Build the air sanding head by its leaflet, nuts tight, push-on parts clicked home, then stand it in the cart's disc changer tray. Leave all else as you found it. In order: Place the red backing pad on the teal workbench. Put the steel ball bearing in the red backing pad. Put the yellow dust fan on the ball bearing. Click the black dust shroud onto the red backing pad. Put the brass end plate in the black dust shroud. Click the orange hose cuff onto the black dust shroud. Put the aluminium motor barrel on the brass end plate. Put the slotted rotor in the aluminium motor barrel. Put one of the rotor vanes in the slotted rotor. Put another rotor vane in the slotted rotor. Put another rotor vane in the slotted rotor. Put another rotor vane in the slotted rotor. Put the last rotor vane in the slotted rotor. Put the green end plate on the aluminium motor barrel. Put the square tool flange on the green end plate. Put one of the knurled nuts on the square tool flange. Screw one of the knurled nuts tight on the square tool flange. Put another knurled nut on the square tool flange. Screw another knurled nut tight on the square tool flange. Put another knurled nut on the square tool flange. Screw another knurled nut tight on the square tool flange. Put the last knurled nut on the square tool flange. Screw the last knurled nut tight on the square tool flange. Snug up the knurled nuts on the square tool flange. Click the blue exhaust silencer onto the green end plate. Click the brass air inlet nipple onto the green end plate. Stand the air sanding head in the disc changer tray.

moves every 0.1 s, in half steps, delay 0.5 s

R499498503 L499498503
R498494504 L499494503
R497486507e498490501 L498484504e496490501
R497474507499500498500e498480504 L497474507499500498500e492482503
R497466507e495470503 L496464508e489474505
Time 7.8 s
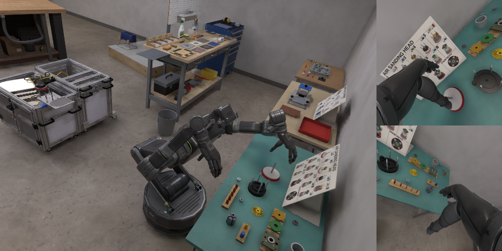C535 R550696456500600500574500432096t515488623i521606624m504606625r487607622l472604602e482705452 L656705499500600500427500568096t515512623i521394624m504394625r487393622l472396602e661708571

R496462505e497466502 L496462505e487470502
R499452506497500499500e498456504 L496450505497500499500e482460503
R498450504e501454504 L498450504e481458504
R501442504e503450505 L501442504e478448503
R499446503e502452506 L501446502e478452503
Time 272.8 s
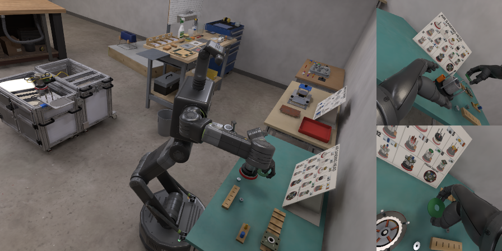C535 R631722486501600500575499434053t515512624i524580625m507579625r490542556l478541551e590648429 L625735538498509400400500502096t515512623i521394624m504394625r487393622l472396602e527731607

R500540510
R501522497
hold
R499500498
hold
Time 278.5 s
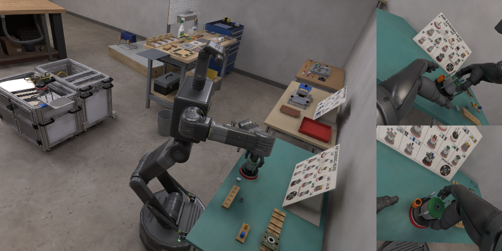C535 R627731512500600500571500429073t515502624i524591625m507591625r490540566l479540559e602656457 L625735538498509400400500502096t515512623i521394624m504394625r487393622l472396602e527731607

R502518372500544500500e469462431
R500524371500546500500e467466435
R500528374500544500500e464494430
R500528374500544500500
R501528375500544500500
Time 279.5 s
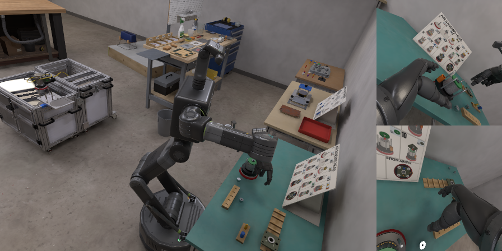C535 R628723472500600500530500405092t515493624i524601625m507600625r490540566l479540559e591644431 L625735538498509400400500502096t515512623i521394624m504394625r487393622l472396602e527731607

R502528372500544500500
R500526374498542501500
R500526384497540499500
R503526398499536498500
R501526428499526498500
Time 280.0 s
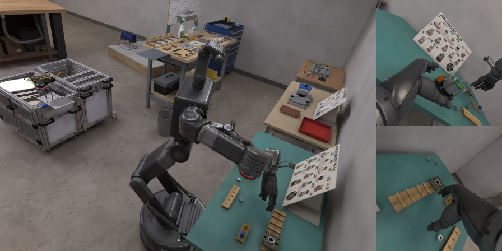C535 R628730438500600500490500401092t515493624i524601625m507600625r490540566l479540559e579649416 L625735538498509400400500502096t515512623i521394624m504394625r487393622l472396602e527731607

R500522458499516498500
R500512483
hold
hold
hold
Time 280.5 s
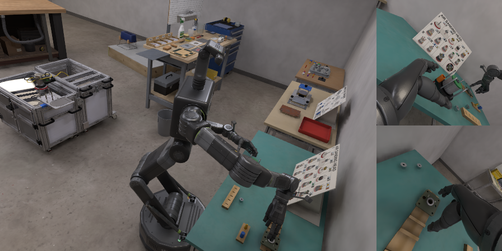C535 R628738407500600501454500411092t515493624i524601625m507600625r490540566l479540559e573655410 L625735538498509400400500502096t515512623i521394624m504394625r487393622l472396602e527731607

hold
hold
R501496504
hold
hold
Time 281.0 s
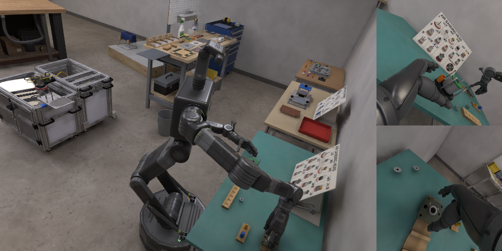C535 R628741401500600500447500415092t515493624i524601625m507600625r490540566l479540559e573657411 L625735538498509400400500502096t515512623i521394624m504394625r487393622l472396602e527731607

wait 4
R502510503
R503522505499498503500
R502530503
R502532503
R500528500
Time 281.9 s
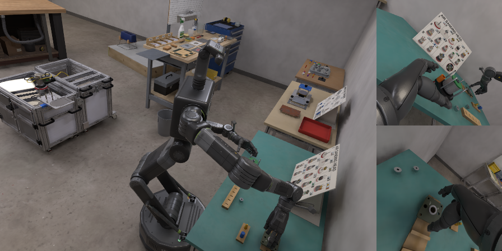C535 R628741401500600500448500415092t515493624i524601625m507600625r490540566l479540559e573657411 L625735538498509400400500502096t515512623i521394624m504394625r487393622l472396602e527731607

R500520500
R500510500
hold
R499498503
hold
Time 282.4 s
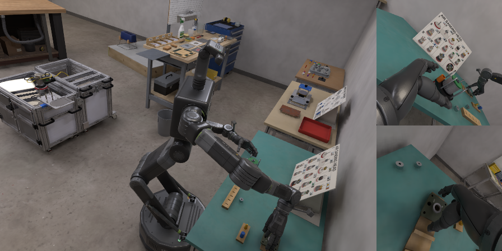C535 R629748402499600500448500414092t515493624i524601625m507600625r490540566l479540559e575661413 L625735538498509400400500502096t515512623i521394624m504394625r487393622l472396602e527731607

Rt500504500i500497500m500496500
Rt500506500i500495500m500494500
Ri500495500m500494500
Rt500505500i500495500m500494500
Rt500506500i500495500m500494500
Rt500506500i500495500m500495500
Rt500506500i500495500m499500500
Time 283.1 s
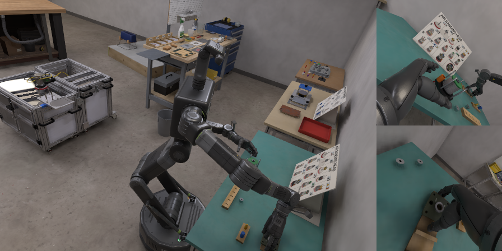C535 R629750402499600500448500414090t515495624i524600625m507600625r490540566l479540559e576663413 L625735538498509400400500502096t515512623i521394624m504394625r487393622l472396602e527731607

Rt500504500i500499500m500498500
Rt500513500i499495500m500493500r500500498l500500498
Rt501522499i499490500m500488499r500500497
Rt501525499i499488501m500487499r500500497l501500497
Rt501526498i499487500m500486498r500500497
Rr500500497l501500498
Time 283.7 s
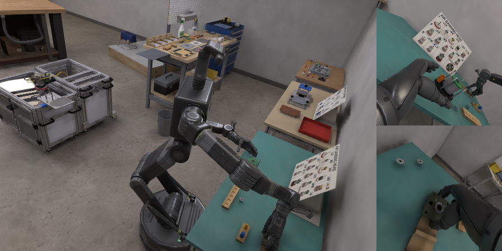C535 R629750402499600500448500414073t515503624i524591625m506591625r490540566l479540559e576663413 L625735538498509400400500502096t515512623i521394624m504394625r487393622l472396602e527731607

Rr500500497l500500498
Rt501526498m499487499r500500497l500500498
hold
Rr500501498l500501498
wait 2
R500486500i500488500r500501498l500501498
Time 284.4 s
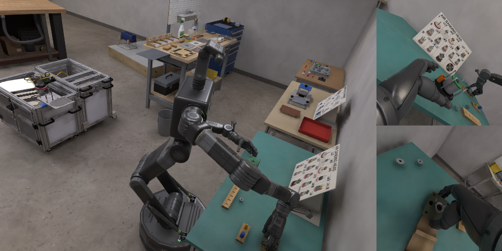C535 R629750402499600500448500414071t515504624i523590625m507590625r490540561l479540555e576663413 L625735538498509400400500502096t515512623i521394624m504394625r487393622l472396602e527731607

R500472500
R501460502
R499458503r499502499
R498472501
hold
hold
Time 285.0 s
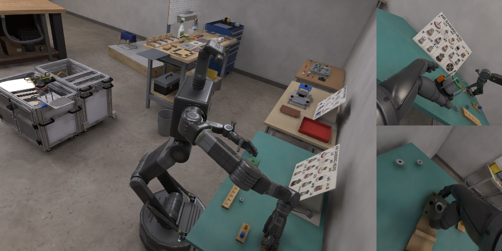C535 R629749401499600500448500414071t515504624i524590625m506590625r490541557l478541552e576662413 L625735538498509400400500502096t515512623i521394624m504394625r487393622l472396602e527731607

hold
hold
hold
hold
R499478503
R500458507500496500500
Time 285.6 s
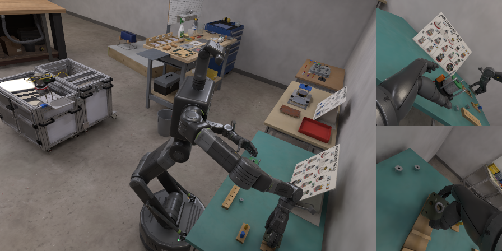C535 R629742401499600500448500414071t515504624i524590625m506590625r490543556l478542551e574658411 L625735538498509400400500502096t515512623i521394624m504394625r487393622l472396602e527731607

R501448533500476500500
R498452564500452500500
R497462587500436500500
R497472597500426500500
R499480600500424500500
R502482601500426500500
R502482601500426500500
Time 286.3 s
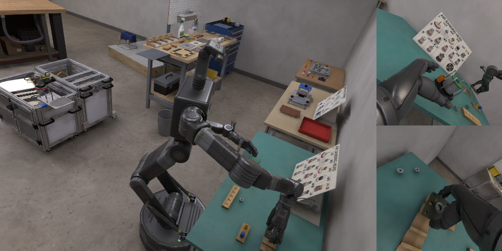C535 R629736404499600500455500411071t515504624i524590625m506590625r490543556l478542551e572654410 L625735538498509400400500502096t515512623i521394624m504394625r487393622l472396602e527731607

R501480599501426502500e503476505
R499480600501424502500e505474507
R498480599500426500500 Le500498500
R497478597502428499500
R500478598503426501500
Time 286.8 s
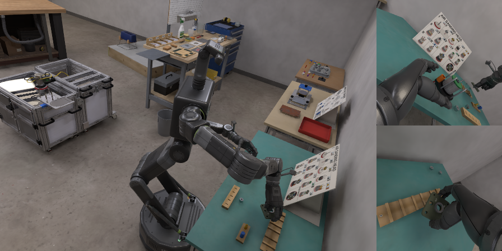C535 R629729429500600499518499402071t515504624i524590625m506590625r490543556l478542551e570648408 L625735538498509400400500502096t515512623i521394624m504394625r487393622l472396602e527731607

R498484596501426502500
R500482598502426499500
R498482596502426499500
R498480596500426500500
R499480593500426500500
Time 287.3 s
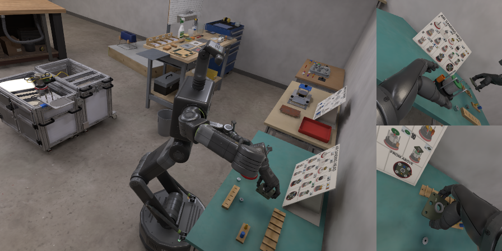C535 R628724455500600499577499436071t515504624i524590625m506590625r490543556l478542551e572642411 L625735538498509400400501502096t515512623i521394624m504394625r487393622l472396602e527731607

R501482592503426501500
R499484593503426501500e524474532
R499486593503426501500e532468546
R499500590501430502500e539472556
R500514580502438499500e541478562
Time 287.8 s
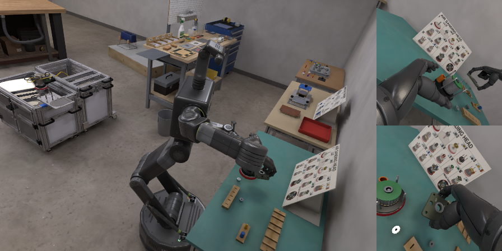C535 R627720481500600499600500499071t515504624i524590625m506590625r490543556l478542551e576638415 L625735538498509400400500502096t515512623i521394624m504394625r487393622l472396602e527731607

R500528553502460499500e533496548
R503532525503480501500e522516524
R501524504
R502508499
hold
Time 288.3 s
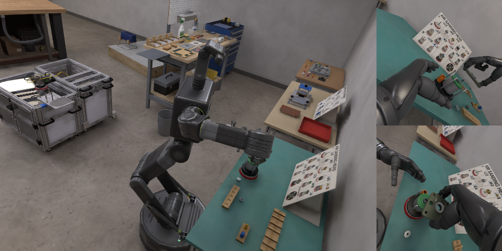C535 R627717506500600499578500562071t515504624i524590625m506590625r490543556l478542551e584631425 L625735538498509400400500502096t515512623i521394624m504394625r487393622l472396602e527731607

hold
hold
hold
R501498497
R499498496
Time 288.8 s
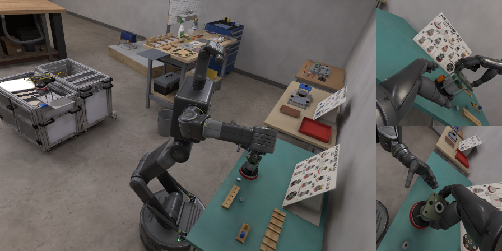C535 R627723513500600500564500577071t515504624i524590625m506590625r490543556l478542551e589633432 L625735538498509400400500502096t515512623i521394624m504394625r487393622l472396602e527731607

hold
hold
hold
hold
hold
hold
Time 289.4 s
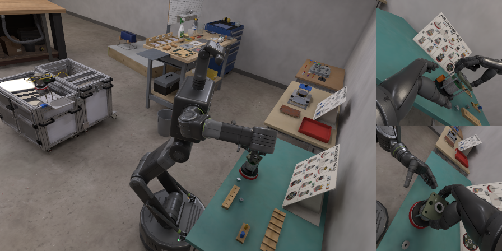C535 R627723513500600500565499576071t515504624i524590625m506590625r490543556l478542551e588633432 L625735538498509400400500502096t515512623i521394624m504394625r487393622l472396602e527731607

R503502501
R506504501499498498500
R506506501
R503506501
R500508500
R497508499
hold
Ri498487500m501487498
hold
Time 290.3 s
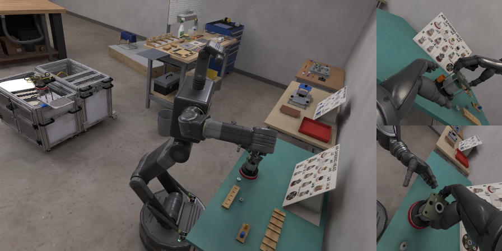C535 R628724513501600500564500577071t515504624i524590625m506590625r490543556l478542551e589634432 L625735538498509400400500502096t515512623i521394624m504394625r487393622l472396602e527731607

R499508498
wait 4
R496504498
R493504497
hold
R495508496
hold
hold
hold
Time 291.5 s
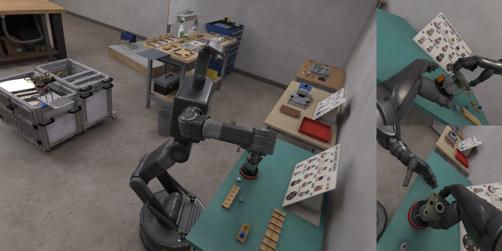C535 R628725513501600500564499577071t514504624i523590625m507590625r490543556l478542551e589635432 L625735538498509400400500502096t515512623i521394624m504394625r487393622l472396602e527731607

hold
hold
hold
R497498499
hold
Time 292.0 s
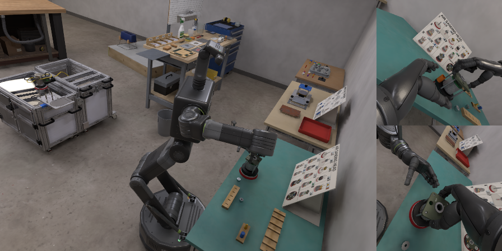C535 R627726513501600500564499577071t515504624i523590625m507590625r490543556l478542551e589636431 L625735538498509400400500502096t515512623i521394624m504394625r487393622l472396602e527731607

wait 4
R499506498
R499514498
R499516498
R499514498
hold
Rt502526498i500488500m499487499
R499508498499500503500
hold
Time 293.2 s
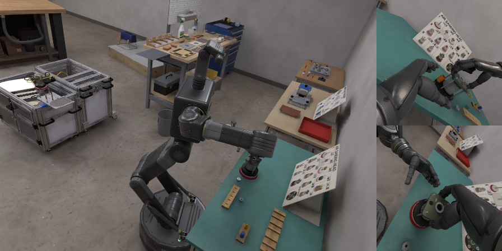C535 R627728513501600500564499577071t515504624i523590625m507590625r490543556l478542551e589637431 L625735538498509400400500502096t515512623i521394624m504394625r487393622l472396602e527731607

hold
hold
hold
hold
R501504497
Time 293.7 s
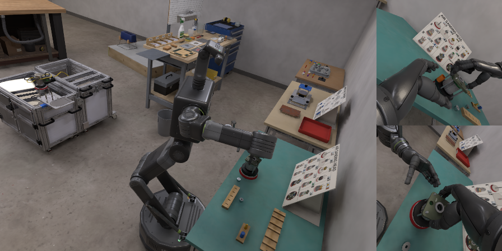C535 R627728513501600500564499577071t515504624i523590625m506590625r490543556l478542551e590638431 L625735538498509400400500502096t515512623i521394624m504394625r487393622l472396602e527731607

R502500499
hold
R502504499
R502508499
hold
R502508499
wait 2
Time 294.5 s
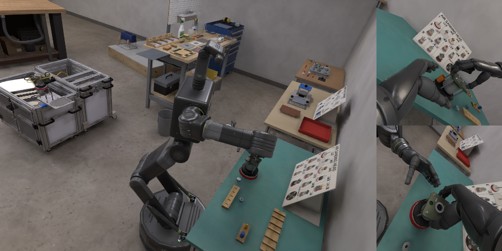C535 R627728513501600500564499577071t515504624i523590625m506590625r490543556l478542551e590638431 L625735538498509400400500502096t515512623i521394624m504394625r487393622l472396602e527731607

hold
hold
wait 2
R500502500500524500500
R500504500500550500500
R502502499500562500500
